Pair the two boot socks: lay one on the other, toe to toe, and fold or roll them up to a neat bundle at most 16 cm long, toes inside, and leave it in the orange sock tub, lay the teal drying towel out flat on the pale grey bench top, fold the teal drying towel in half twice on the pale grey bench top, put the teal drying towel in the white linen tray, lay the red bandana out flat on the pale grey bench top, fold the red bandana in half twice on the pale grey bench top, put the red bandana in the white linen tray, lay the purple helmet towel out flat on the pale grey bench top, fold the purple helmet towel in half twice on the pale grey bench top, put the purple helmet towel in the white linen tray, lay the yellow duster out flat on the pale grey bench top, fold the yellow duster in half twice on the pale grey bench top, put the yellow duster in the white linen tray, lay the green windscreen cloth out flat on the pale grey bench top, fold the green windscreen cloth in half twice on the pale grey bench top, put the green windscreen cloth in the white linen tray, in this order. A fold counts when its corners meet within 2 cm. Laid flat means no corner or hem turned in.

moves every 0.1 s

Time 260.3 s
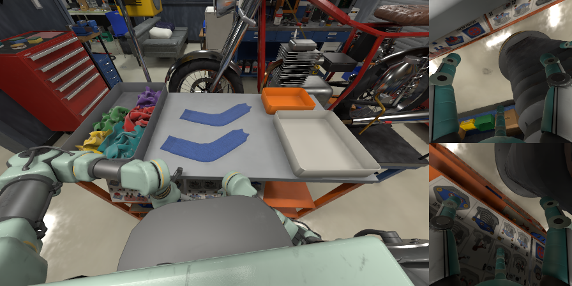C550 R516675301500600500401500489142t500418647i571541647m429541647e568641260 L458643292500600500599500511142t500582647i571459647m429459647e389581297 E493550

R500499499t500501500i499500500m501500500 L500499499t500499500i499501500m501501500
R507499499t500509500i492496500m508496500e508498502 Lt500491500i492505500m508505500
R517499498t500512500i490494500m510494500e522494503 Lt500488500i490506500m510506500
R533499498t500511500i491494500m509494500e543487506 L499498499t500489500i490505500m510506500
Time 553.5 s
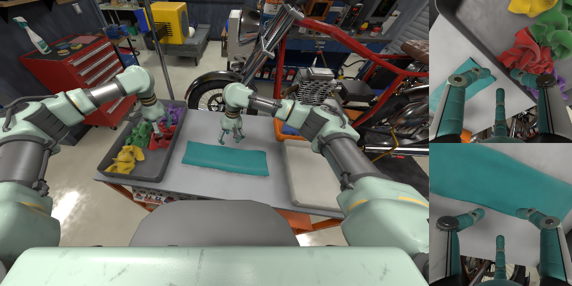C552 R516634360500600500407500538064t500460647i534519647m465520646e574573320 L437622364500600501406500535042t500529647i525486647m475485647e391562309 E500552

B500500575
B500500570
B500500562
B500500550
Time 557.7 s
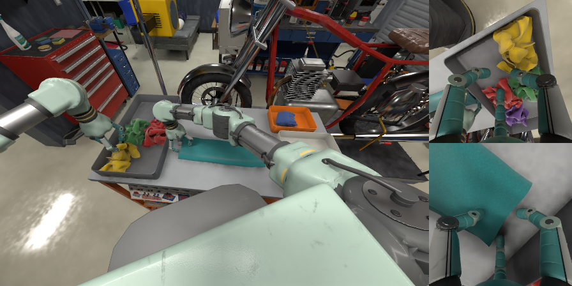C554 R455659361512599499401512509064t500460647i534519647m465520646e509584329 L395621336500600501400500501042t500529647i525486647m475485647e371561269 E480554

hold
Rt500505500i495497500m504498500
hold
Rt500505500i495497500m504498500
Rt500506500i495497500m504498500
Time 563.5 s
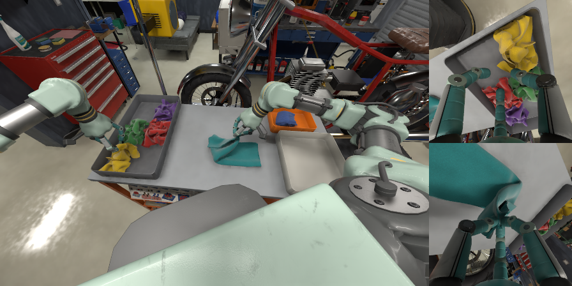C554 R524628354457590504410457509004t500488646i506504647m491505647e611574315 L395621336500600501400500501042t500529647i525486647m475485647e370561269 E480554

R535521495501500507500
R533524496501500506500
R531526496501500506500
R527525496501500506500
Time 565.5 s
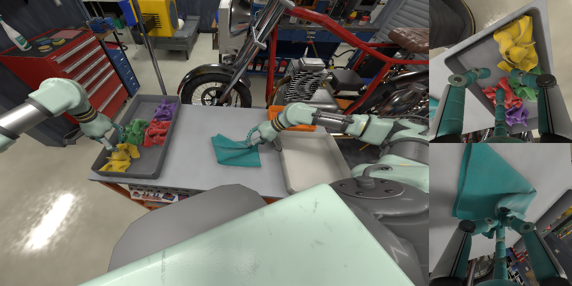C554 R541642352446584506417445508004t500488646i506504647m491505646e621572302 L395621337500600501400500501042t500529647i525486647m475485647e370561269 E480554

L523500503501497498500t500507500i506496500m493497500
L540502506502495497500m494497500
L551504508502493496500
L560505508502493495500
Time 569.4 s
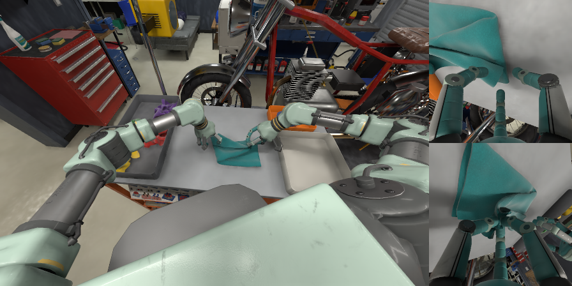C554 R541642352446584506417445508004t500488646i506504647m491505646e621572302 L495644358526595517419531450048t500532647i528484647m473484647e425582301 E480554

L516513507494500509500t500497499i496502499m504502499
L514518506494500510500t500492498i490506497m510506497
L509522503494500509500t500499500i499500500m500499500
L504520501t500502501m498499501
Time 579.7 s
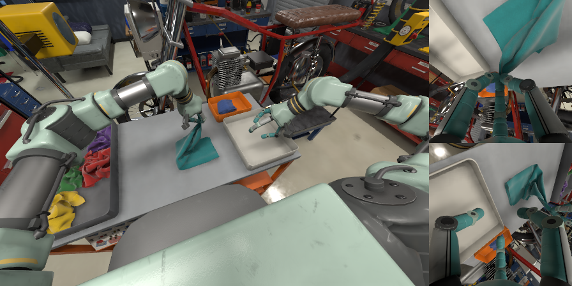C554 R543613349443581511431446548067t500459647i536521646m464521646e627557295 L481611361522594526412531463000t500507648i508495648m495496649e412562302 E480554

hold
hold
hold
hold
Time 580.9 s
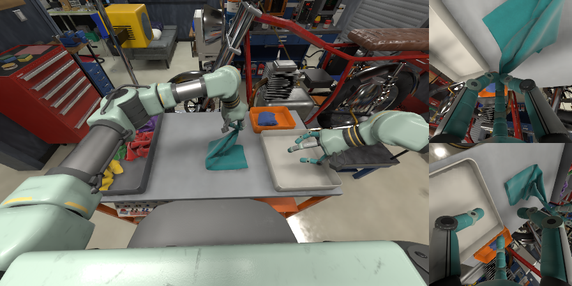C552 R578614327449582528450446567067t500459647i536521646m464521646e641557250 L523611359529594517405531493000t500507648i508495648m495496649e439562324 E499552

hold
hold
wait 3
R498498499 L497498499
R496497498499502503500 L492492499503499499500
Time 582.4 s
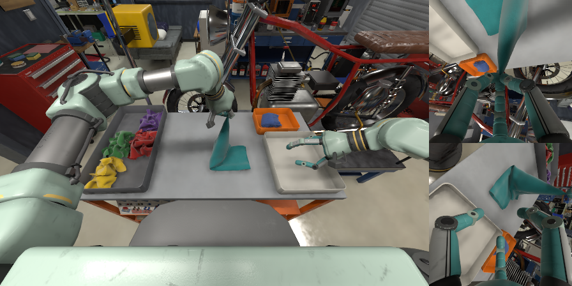C552 R572610324437571530480448583067t500459647i536521646m464521646e642557245 L509592360531585541407537494000t500507648i508495648m495496649e421552324 E500552

R479493497492511515500 L468458500514495498500
R479493497492512515500 L469458500514494497500
R478492497492512515500 L469458500514494498500
R477492497493511515500 L471459499514494500500e480481491
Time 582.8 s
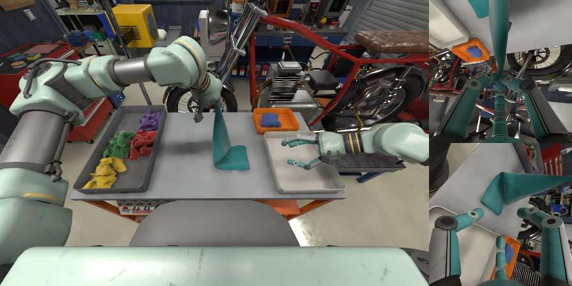C552 R566608324429563532500454589067t500459647i536521646m464521646e642558245 L499579361531577556409540494000t500507648i508495648m495496649e411544321 E500552

R476493497494510514500 L472459498514494503500
R476494497496509513500 L475459498513493507500
R476494498498508512500 L477458498512492511500
R475494498499507511500 L478457498511491514500
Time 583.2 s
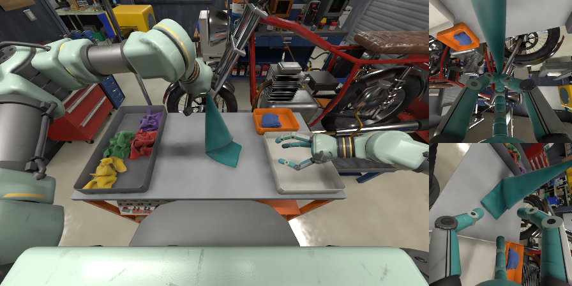C552 R559606324425555536514460590067t500459647i536521646m464521646e642559245 L491568361524570568408538494000t500507648i508495648m495496649e408535318 E500552

R474495498499507511500 L479455498510491516500
R472494498499507511500 L479455499510491516500
R471495498499508511500 L479455499510491516500
R470494498499508511500 L479455498510491515500
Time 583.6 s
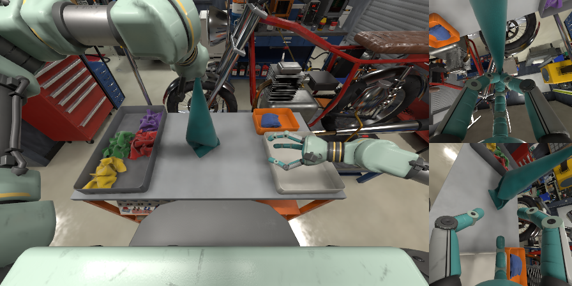C552 R551605324422546542526463589067t500459647i536521646m464521646e641562247 L484554361505563577403522488000t500507648i508495648m495496649e411518314 E500552

R469495498499508510500 L480454497510491515500
R469495498499507510500 L481454496510491515500e515461482
R469495497500506510500 L482455495510491515500e515464482
R468496497500506511500 L483455496510491515500
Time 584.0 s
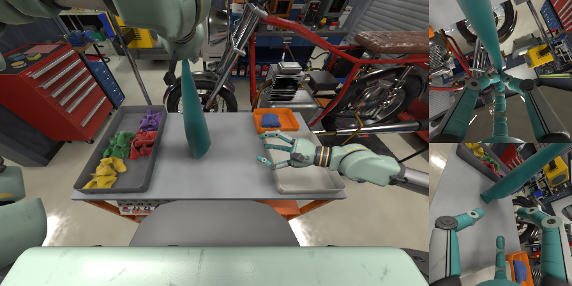C552 R540603324420536549539469587067t500459647i536521646m464521646e640568251 L477537361485552584402506479000t500507648i508495648m495496649e415504308 E500552

R467496497500507511500 L483454497510491515500
R470496498499507510500 L486459498509492513500
R477496498499506508500 L489468498508494510500
R486496499 L493480498505496507500
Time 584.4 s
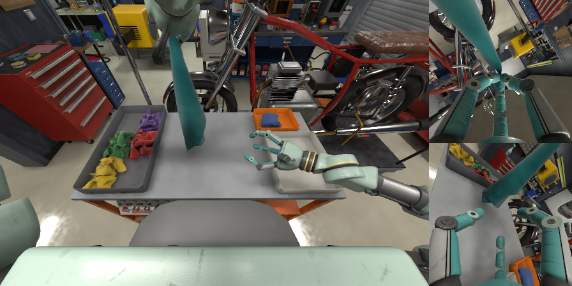C552 R531602323420528553547474584067t500459647i536521646m464521646e635583252 L472524361472541587404495471000t500507648i508495648m495496649e419493302 E500552

R492498499500502502500 L495489498
hold
hold
hold
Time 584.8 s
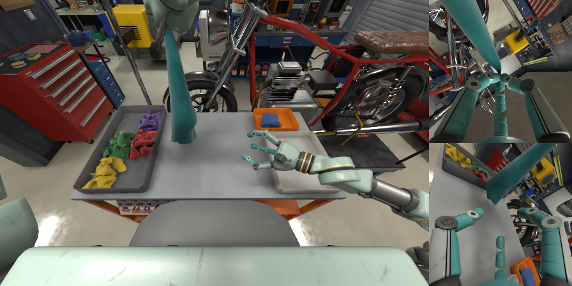C552 R529602324421526555550475583067t500459647i536521646m464521646e634587252 L471521361468537587405491469000t500507648i508495648m495496649e420492300 E500552

L499499498
hold
hold
L499500498
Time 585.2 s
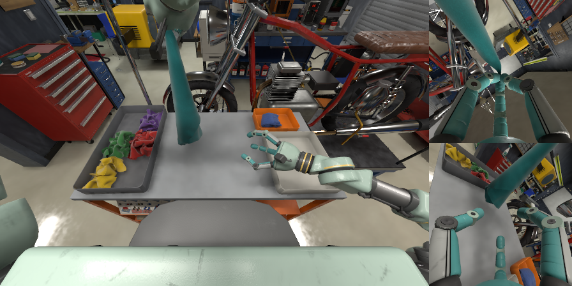C552 R529602324421526555550475583067t500459647i536521646m464521646e634587252 L471521361468537587405491469000t500507648i508495648m495496649e420492300 E500552

hold
hold
L499499498
hold
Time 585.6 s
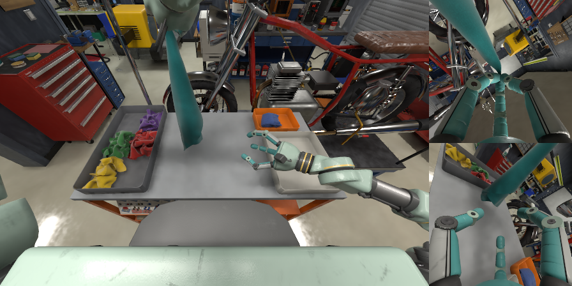C552 R529602324421526555550475583067t500459647i536521646m464521646e634587252 L471521360468537587405491469000t500507648i508495648m495496649e420492300 E500552

hold
hold
hold
hold
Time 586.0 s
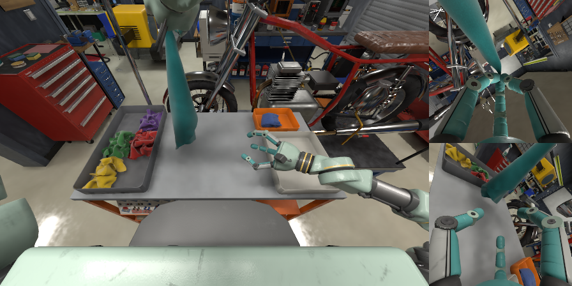C552 R529602324421526555550475583067t500459647i536521646m464521646e634587252 L471521360468537587405491469000t500507648i508495648m495496649e421491300 E500552

hold
hold
hold
hold
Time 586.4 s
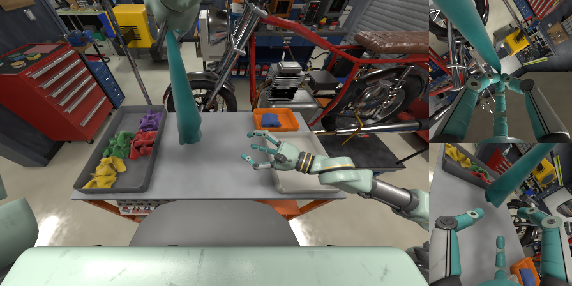C552 R529602324421526555550475583067t500459647i536521646m464521646e634587252 L471521360468537587405491469000t500507648i508495648m495496649e421491300 E500552

hold
hold
hold
hold
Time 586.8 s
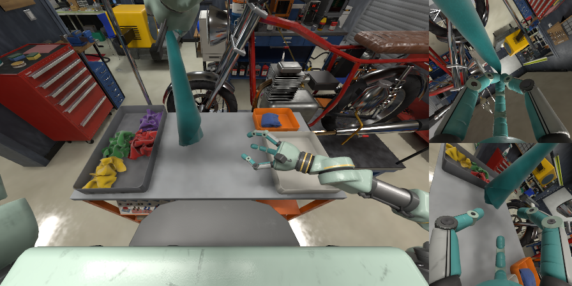C552 R529602324421526555550475583067t500459647i536521646m464521646e634587252 L471521360468537587405491469000t500507648i508495648m495496649e421491300 E500552

hold
hold
hold
hold
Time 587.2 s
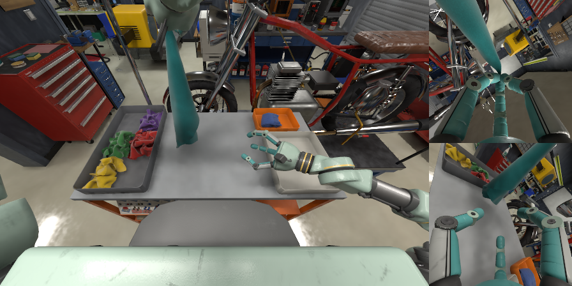C552 R529602324421526555550475583067t500459647i536521646m464521646e634587252 L471521360468537587405491469000t500507648i508495648m495496649e421491300 E500552

hold
hold
hold
hold
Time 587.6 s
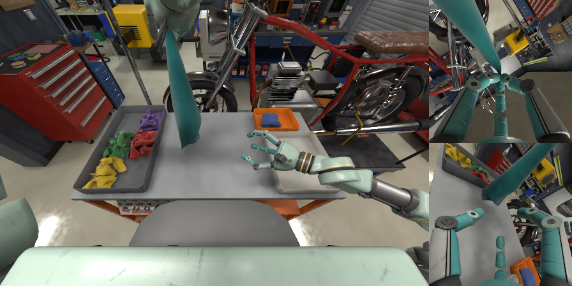C552 R529602324421526555550475583067t500459647i536521646m464521646e634587252 L471521360468537587405491469000t500507648i508495648m495496649e421491300 E500552

hold
hold
hold
hold
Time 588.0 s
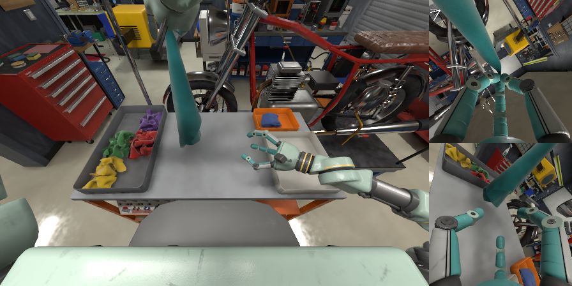C552 R529602324421526555550475583067t500459647i536521646m464521646e634587252 L471521360468537587405491469000t500507648i508495648m495496649e421491300 E500552

hold
hold
hold
hold
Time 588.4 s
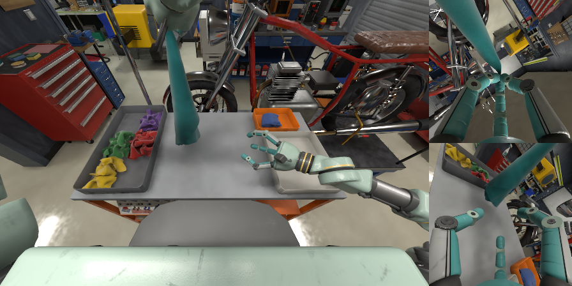C552 R529602324421526555550475583067t500459647i536521646m464521646e634587252 L471521360468537587405491469000t500507648i508495648m495496649e421491300 E500552

hold
hold
hold
hold
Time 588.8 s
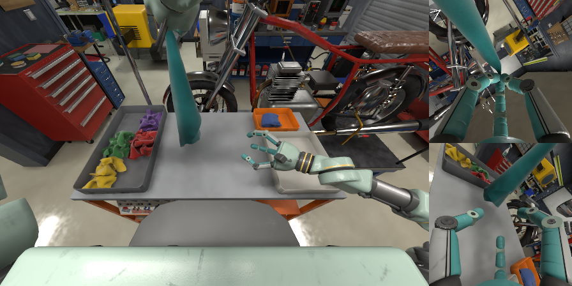C552 R529602324421526555550475583067t500459647i536521646m464521646e634587252 L471521360468537587405491469000t500507648i508495648m495496649e421491300 E500552

hold
hold
hold
hold
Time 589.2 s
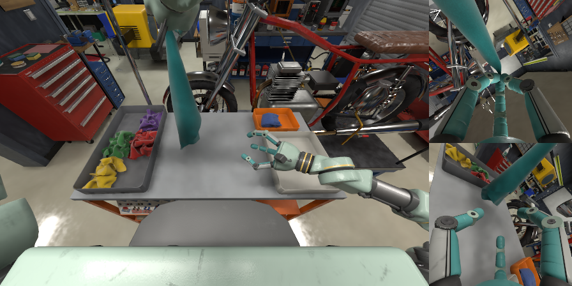C552 R529602324421526555550475583067t500459647i536521646m464521646e634587252 L471521360468537587405491469000t500507648i508495648m495496649e421491300 E500552

hold
hold
hold
hold
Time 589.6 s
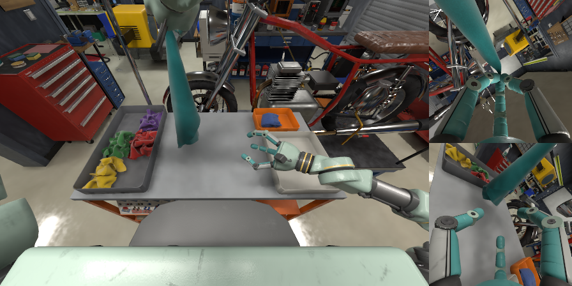C552 R529602324421526555550475583067t500459647i536521646m464521646e634587252 L471521360468537587405491469000t500507648i508495648m495496649e421491300 E500552

hold
hold
hold
hold
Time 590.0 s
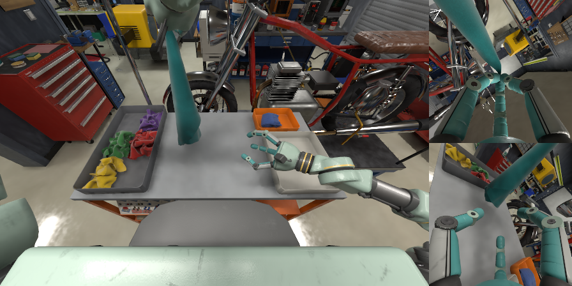C552 R529602324421526555550475583067t500459647i536521646m464521646e634587252 L471521360468537587405491469000t500507648i508495648m495496649e421491300 E500552

hold
hold
hold
hold
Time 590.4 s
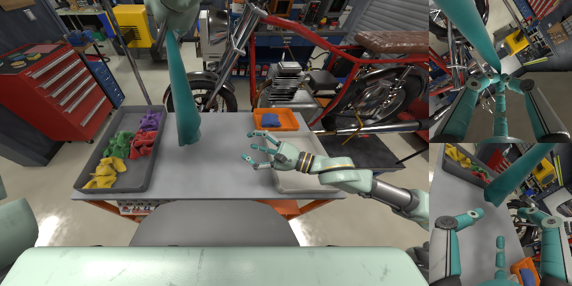C552 R529602324421526555550475583067t500459647i536521646m464521646e634587252 L471521360468537587405491469000t500507648i508495648m495496649e421491300 E500552

hold
hold
hold
hold
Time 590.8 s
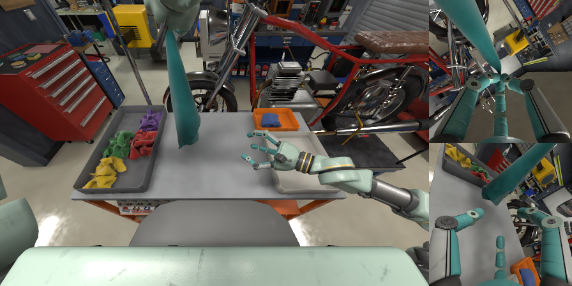C552 R529602324421526555550475583067t500459647i536521646m464521646e634587252 L471521360468537587405491469000t500507648i508495648m495496649e421491300 E500552

hold
hold
hold
hold
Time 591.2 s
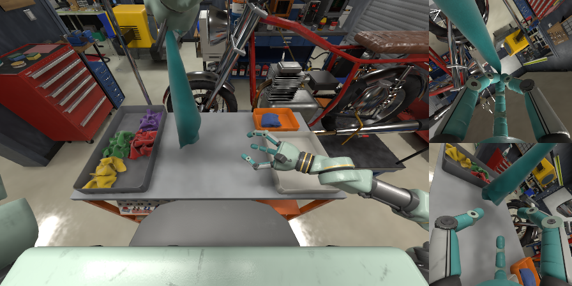C552 R529602324421526555550475583067t500459647i536521646m464521646e634587252 L471521360468537587405491469000t500507648i508495648m495496649e421491300 E500552

hold
hold
hold
hold
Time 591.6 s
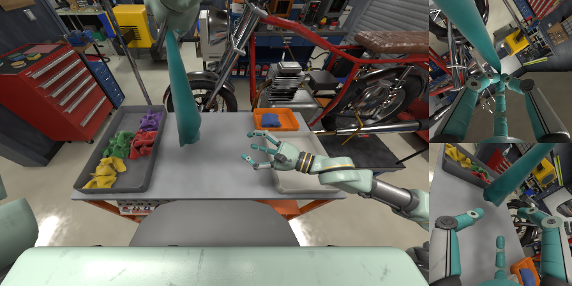C552 R529602324421526555550475583067t500459647i536521646m464521646e634587252 L471521360468537587405491469000t500507648i508495648m495496649e421491300 E500552

hold
hold
hold
hold
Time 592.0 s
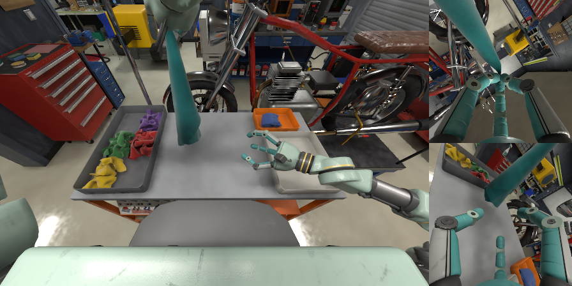C552 R529602324421526555550475583067t500459647i536521646m464521646e634587252 L471521360468537587405491469000t500507648i508495648m495496649e421491300 E500552

hold
hold
hold
hold
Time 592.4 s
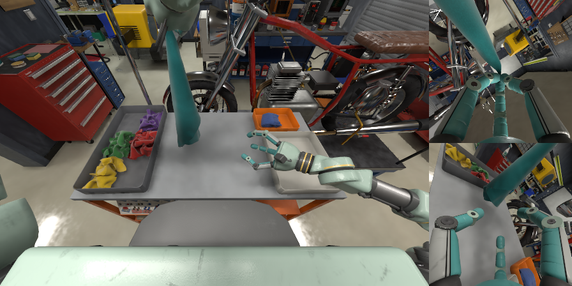C552 R529602324421526555550475583067t500459647i536521646m464521646e634587252 L471521360468537587405491469000t500507648i508495648m495496649e421491300 E500552

hold
hold
hold
hold
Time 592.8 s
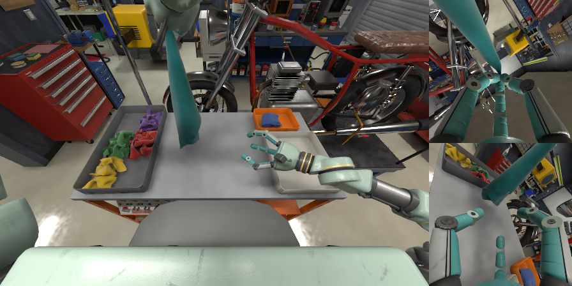C552 R529602324421526555550475583067t500459647i536521646m464521646e634587252 L471521360468537587405491469000t500507648i508495648m495496649e421491300 E500552

hold
hold
R498500501500499500500t500496500i503502500m497502500 L498498498500503500500
R497503503499498500500 L498498497500507500500
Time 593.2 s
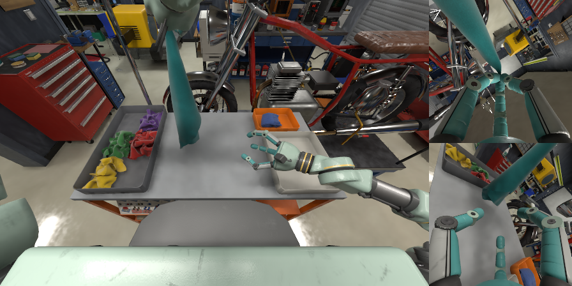C552 R529602324421526555550475583068t500458647i537521646m464521646e634587253 L471521360468537587405491469000t500507648i508495648m495496649e420492300 E500552

R495505506498496500500t500497500 L498498497500511500500
R493507508497495500500i501501500 L497497496500514500500
R493508510496494500500 L497497496500516500500e469530511
R494509510496494500500 L497496496501517500500
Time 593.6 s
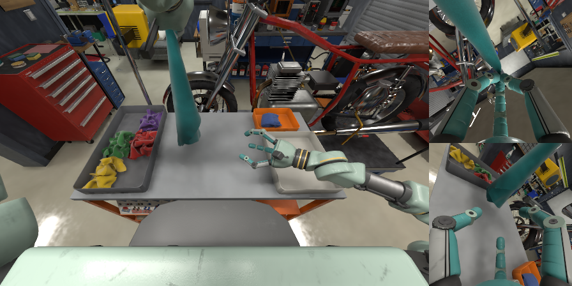C552 R527604326418527551546477586074t500455647i539522646m461523646e633584258 L471521360478537590402491480000t500507648i508495648m495496649e412497302 E500552

R494509510496494500500 L497497496501518499500
R494509510497494500500 L497496496501518500500
R494509510497494499500 L497496495500518500500
R494509511497494499500e494492523 L497496496500517500500
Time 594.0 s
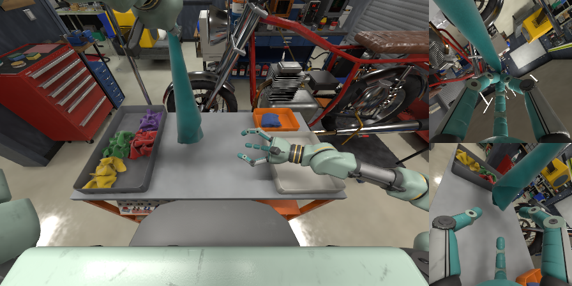C552 R526607329415529544540481590074t500455647i539522646m461523646e633579265 L472520359497537593400492500000t500507648i508495648m495496649e402508304 E500552

R495509511497495499500 L497496496500517500500
R494509511496494500500 L497496496500517500500
R493509511496494500500 L497496496500517500500
R493508511496494500500 L497496496501518499500
